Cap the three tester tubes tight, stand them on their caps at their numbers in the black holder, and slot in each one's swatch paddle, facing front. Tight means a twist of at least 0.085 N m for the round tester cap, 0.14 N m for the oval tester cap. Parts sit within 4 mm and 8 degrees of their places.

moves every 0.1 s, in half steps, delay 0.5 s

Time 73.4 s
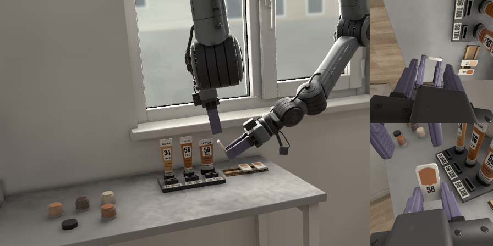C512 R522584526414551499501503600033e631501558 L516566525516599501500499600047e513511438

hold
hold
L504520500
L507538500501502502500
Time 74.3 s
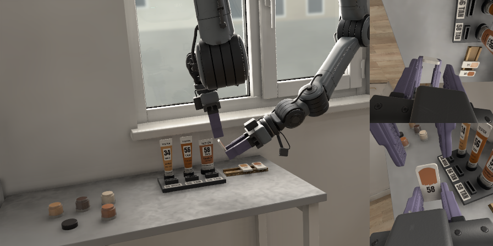C512 R521583525413549499499500600033e631501557 L516569525516599500499500600047e516510439

L500502500500500500490
L500502500500500500490
L500502500500500500490
R499498498
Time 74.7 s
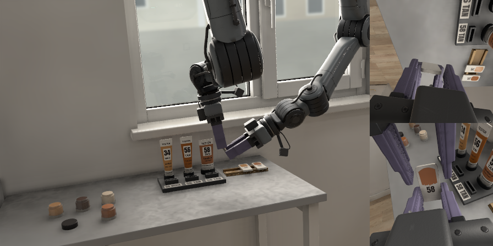C512 R522583525413549499499500600033e631501558 L518577525516599500500500600047e522510440

hold
hold
hold
hold
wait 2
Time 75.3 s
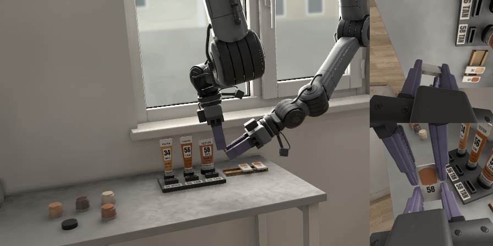C512 R522584525413550499500500600033e631501558 L518578525516599500500500600033e523510440

hold
R500498500500500500514
R500498500500500500511
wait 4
R513496501 L492504503501502502500
R532484501 L475514506502508503500
R545486514486508490495 L472518515505522508500
R546502539467522471500e534466535 L481516531511542514500
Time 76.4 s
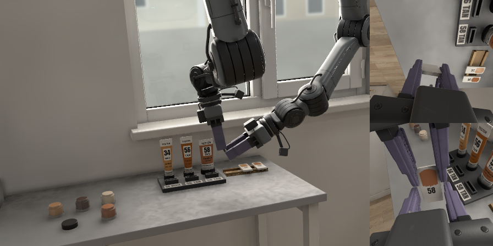C512 R521583525413550499500501600044e631501558 L518578525516599500500500600033e523510440

R537516559453536456500e521468541 L485514540516558518500
R525528569449546449500e505476537 L490512544517564520500
R519536568450554447500e488488529 L493512542517564520500
R518536569456558445500 L494510544517562520500
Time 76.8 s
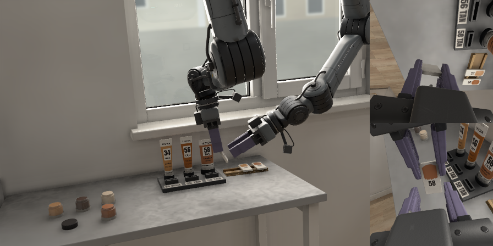C512 R526581526414551499500502600039e634499558 L515580526514599501505498600033e523510441

R519532571463562445500 L494510544517562520500
R520532573470566445500 L494510544517562520500
R521534572476570444500 L496510543517562520500
R521534572484572444500 L496512543517562520500
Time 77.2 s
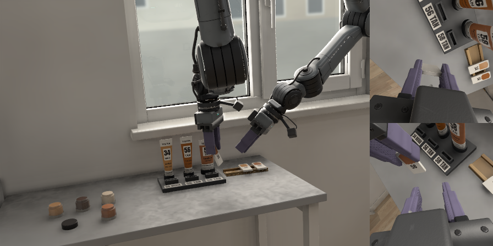C512 R533586539435576500535530589039e638493566 L512583535501600509548492587033e516511443

R518536555490558454500e414534476 L496516535512552516500
R511538529495534473500 L499526522508532509500
R507534512499514487500 L504526510505514504500e488498510
R506524501 L504518502
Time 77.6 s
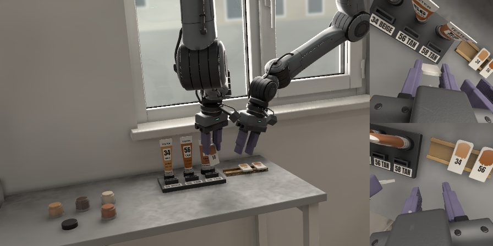C512 R538593554471596501582524552039e631495568 L511586545493597523584493554033e506512445

R500514500 L498510501
hold
hold
hold
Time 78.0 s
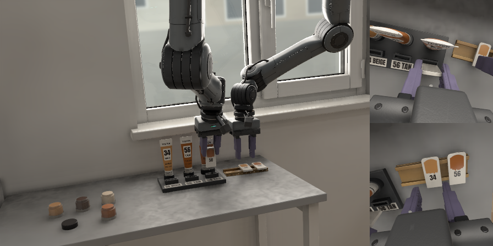C512 R541601565498600500598502518039e616502563 L510591551492594533597500524033e498511448

R500502500 L500502500
R500506500 L498506501
R500510500 L498508501
R498512501500502500500 L498508501
R500512500 L499510498
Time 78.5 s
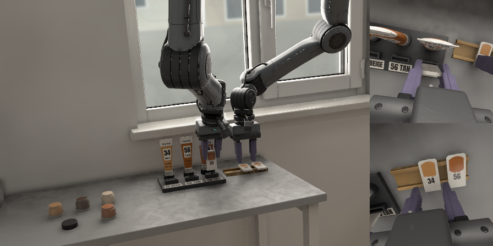C512 R541603565500600500598500518039e613502563 L510592551492594533597500523033e498511449

R500510500 L499510498
R500510500 L500508500
R500512500 L501508502
R500512500 L500510500
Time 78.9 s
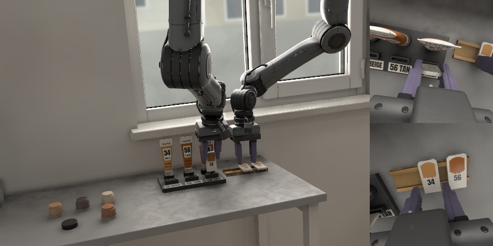C512 R541605565500600500598500518039e613502562 L510594552492594533597500523033e498511450

R500510500 L500510500
R500510500 L500508500
R500512500 L500508500
R499508498 L500508500
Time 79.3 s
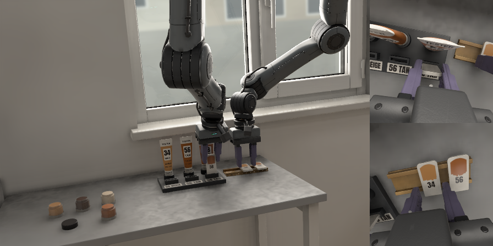C512 R541607565500600500599500517039e612503562 L510596551492594533597500523033e498511450

hold
hold
hold
hold
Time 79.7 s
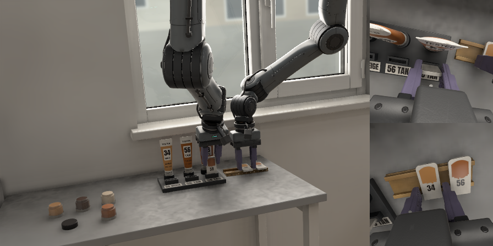C512 R541610565500600500599500517039e611503562 L510598551492594533597500523033e499511451

R500502500500500500461 L500500500500500500515
L500500500500500500511
R500500500
hold
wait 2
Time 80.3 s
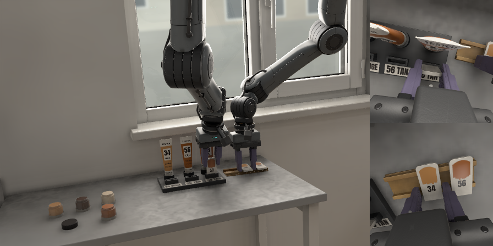C512 R541610565500600500599500517039e610503561 L510599552492594533597500523033e499511451

R500496500 L499496498
R500482500 L500480493
R499464498501496502500 L502462485499498498503
R489452483501482513500 L505446473497486495500
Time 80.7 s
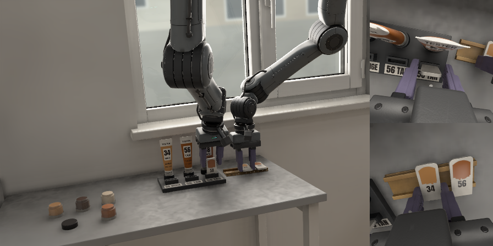C512 R541611565500600500599500517033e610503561 L510599552492594533597500523044e499511451

R481448467503466527500 L508440467494472490500
R477458453506452536500 L508444464489458486500
R472468444509444541500e554470530 L505452464484444482500
R467474440516442544500e545472526 L505456464483438480500
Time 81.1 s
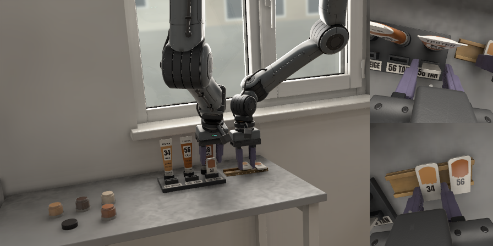C512 R541609565500600500599500517033e611503562 L510597551492594533597500523044e498511450

R467474440523444547500 L505458464483438480500
R470474441527446547500 L507460462483440480500
R471474443532448546500 L507460462483438480500
R468474442536450546500 L508458464483438480500
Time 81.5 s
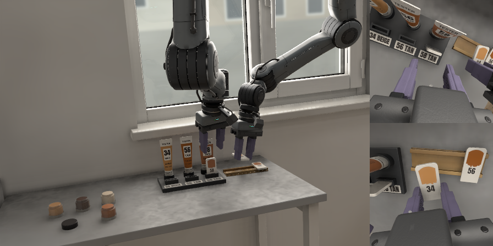C512 R537598557478598500587519545033e622499565 L511583543493596526588494547047e501511442

R471474443540454545500 L509458466483438480500
R473474446542460544500 L509462466483440480500
R475474449540466541500 L509470469484446482500
R481480462532476532500 L509496480488464489500
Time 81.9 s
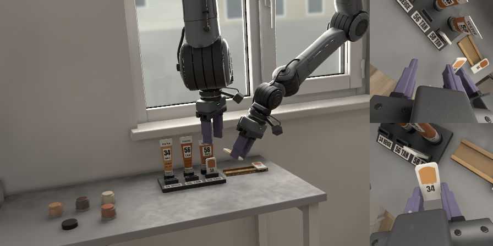C512 R531593545451587500556532576033e630495569 L513575536499599513561490579047e507511440

R487486475523484521500e487512487 L509518492494482494500
R495492484515492512500e489508493 L506522498
R496496490507496507500 L503514501
R497500495504498502500
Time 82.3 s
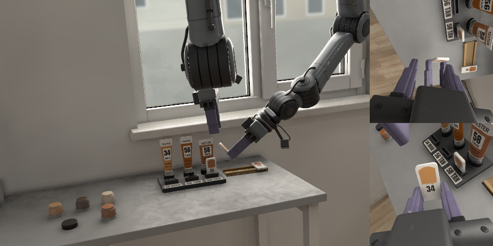C512 R524586531422562500512516598033e630497565 L515565527512599502512496599047e510511439

L500502500
R500500500500500500500
hold
L500504500
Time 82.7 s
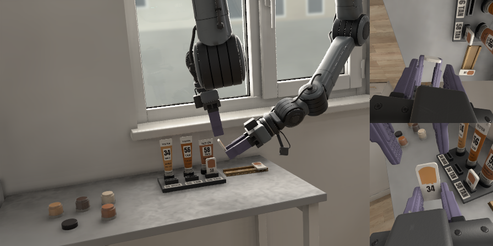C512 R522583526414550499500502600033e628500561 L516567526517599500499500600047e514511439

L502518499
L506534498498500501500
L507540500
L506534501500502500460
L503524498500500500460
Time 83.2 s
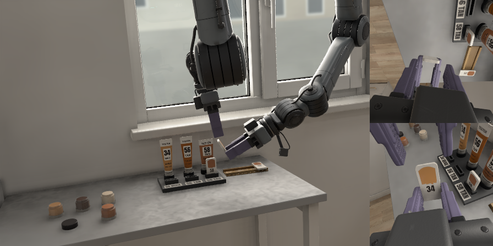C512 R522583525413550499500500600033e628500561 L516568525516599500499500600047e515511439

L502514499501500502460
L500506500501500502460
L500502500500500500490
L500502500500500500490
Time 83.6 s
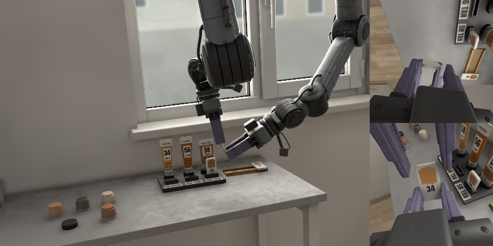C512 R522583525413550499500500600033e628500561 L517574525516599499500501600047e519510440

L500502500500500500490
hold
hold
hold
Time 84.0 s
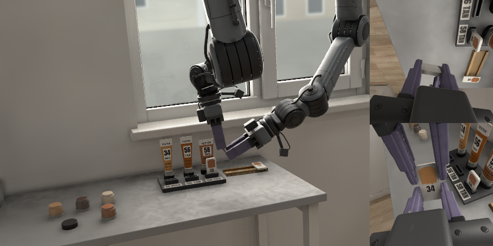C512 R522584525413550499500500600033e627501561 L518578525516599500500500600033e522510441

hold
hold
R500498500501500502514
R500498500501500502511
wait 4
R510494501 L491504501
R526484500 L475512502501504502500
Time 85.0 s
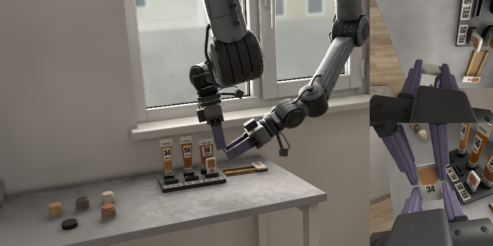C512 R521583525413549500500500600045e627501561 L518578525516599500500500600033e522510440

R544486510490506492495 L462516507505516504500
R555494527476514480500 L451516516509534511500
R551508548464526469500 L444514524513548518500
R541522562457536458500 L442512527514554519500
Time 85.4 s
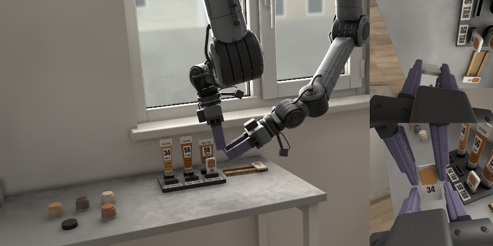C512 R522583525413549500500500600044e628501561 L518578525516599500500500600033e522510441

R536530565454544453500e507470538 L443512526516556518500
R537530566456548452500 L443510529516556518500
R538530568462552451500 L445510530516556518500
R538532568466556450500 L444510528516556518500
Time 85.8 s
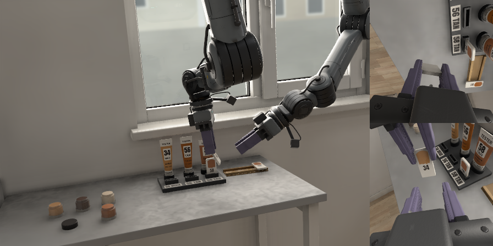C512 R532581529419558500508512599039e635496564 L509581528510599502518496598033e522510442

R537530566471560450500 L446510527516556518500
R540528567478562450500 L447510529516558518500
R539530565484562451500 L447512529516556518500
R537534562489560453500e436532493 L450514526515552516500
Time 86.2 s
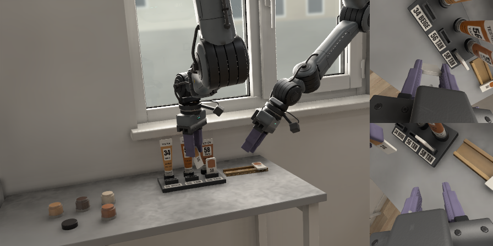C512 R539587542440580500543532585039e638489572 L497584533500600510554492584033e515511442

R526536545494546464500 L462518519510540512500
R511534521498522482500 L481524512506522506500
R507528503498506494500 L495524503502508503500
R503520498 L502516499
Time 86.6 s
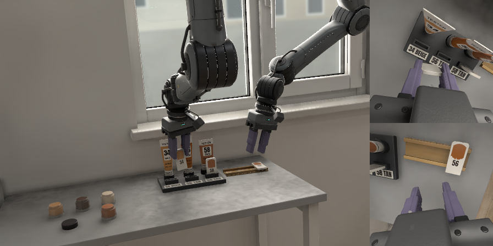C512 R549594559478598501588520544039e634490574 L484586540493597525588495547033e510511441

R498510501 L500508500
R497504499500500500500
hold
hold
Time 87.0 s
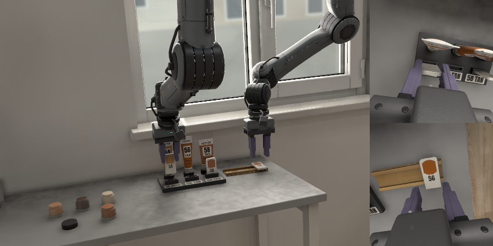C512 R553601567499600500598501517039e623495572 L477591544493594533597499523033e504511442

L500500500
R500504500 L499504498
R500508500 L499510498
R500510500 L499512498501500497500
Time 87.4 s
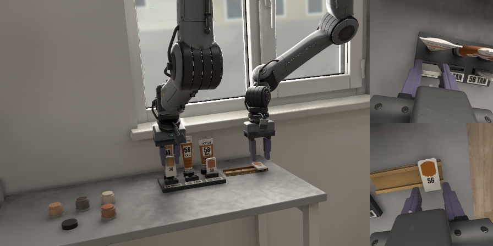C512 R553603567499600500599501517039e622496571 L477593544492594533597500523033e503511442

R501510502 L500510500
R499508503 L498510501500500500500
R499508503 L498512501
R498510501 L499512498
R500510500 L500510500
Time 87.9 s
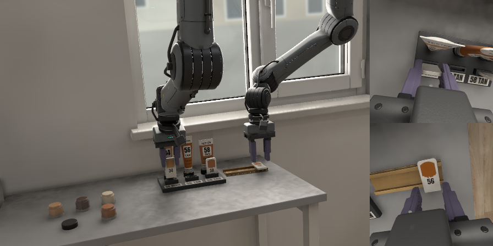C512 R553604567499600500599501517039e622497571 L477594543492594533597500523033e503511443

R500510500 L500510500
R500510500 L500510500
R500510500
R500508500502500499500
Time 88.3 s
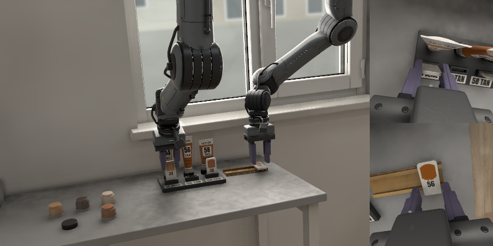C512 R553606567499600500599501517039e621497570 L477597543493594533597499523033e503512444

R500508500
R500510500
hold
hold
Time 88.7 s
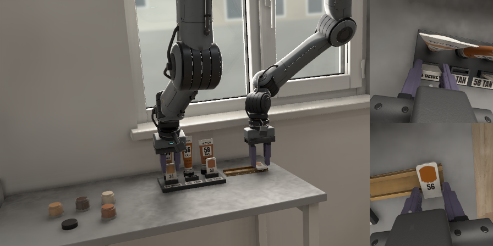C512 R553609567499600500598501517039e620498570 L477599543493594533597499523033e502512444

hold
R500500500500500500461 L500500500500500500514
L500500500500500500511
hold
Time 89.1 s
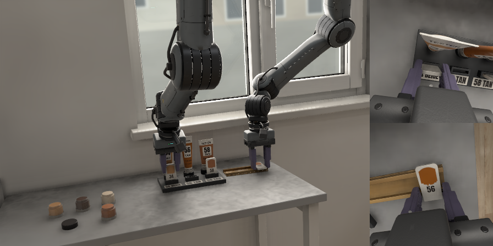C512 R553611567500600500599500517039e619498569 L477599543493594533597499523033e502512444

hold
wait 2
R500490500 L500490496
R500472500 L503470489
R494456490500490507500e524482516 L510452482499492498503
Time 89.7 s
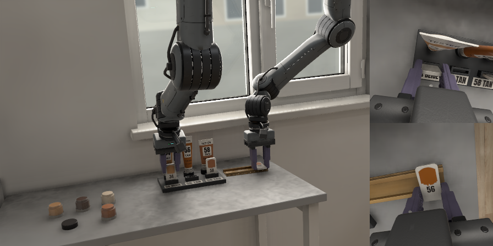C512 R553611567500600500598500517034e618498569 L477599543493594533597499523033e502512444

R480448475500474519500 L523444476496480493500
R467452459505460530500 L536444475490466488500
R458464444508448540500 L550448474485452484500
R452472438513442544500 L558454475484442482500
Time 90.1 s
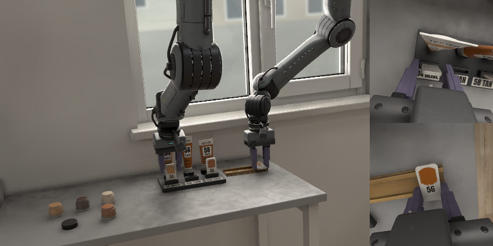C512 R553610567500600500598500517033e619498569 L477598543493594533597499523044e502512444

R449474438520442547500 L562458475483438480500
R449474438524444549500 L561458476483438480500
R449474438528446548500e503504493 L561458476483438480500
R450474439534450547500 L561458476483438480500
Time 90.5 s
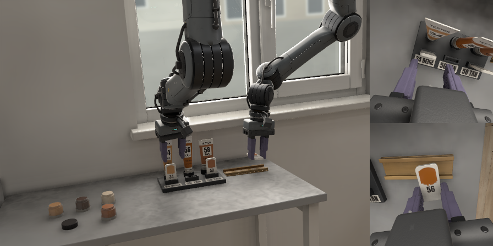C512 R549600562487599501593512535033e626493573 L482586538493595529593496537047e508511438

R449472438539452547500 L562456478482438478500
R453472437542456544500 L563460477482440478500
R457474442543462542500 L563464479483440480500
R465478451537472536500 L551482484486452485500
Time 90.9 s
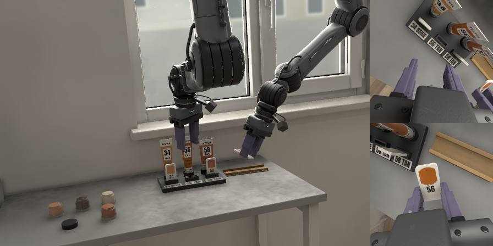C512 R538594548454589500561532572033e632491573 L495576533498599515566490575047e513510437

R474484467527482528500 L531508492492474491500
R484490479518488517500e484512489 L517522497
R491494486511492510500 L509518499499498498500
R494496494 L500510500
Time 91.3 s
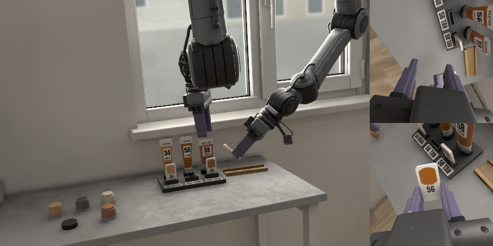C512 R529588536430571499524525594033e630495569 L507568528508600505529493596047e511511438

R498498497501500502500
hold
hold
hold
